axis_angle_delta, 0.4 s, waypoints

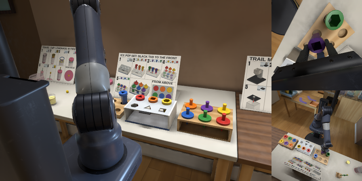R 471 264 130, 0 0 -100, 56 83 0, 51. Base. Camera -326 -326 596, 81 39 -43, 41 -91 -6

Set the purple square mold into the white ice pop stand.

position: -0.3 -7.6 5.1; rotation: 0.02 0.02 1.00 9.0; gripper: 3.9
base: 0.0 0.0 0.0
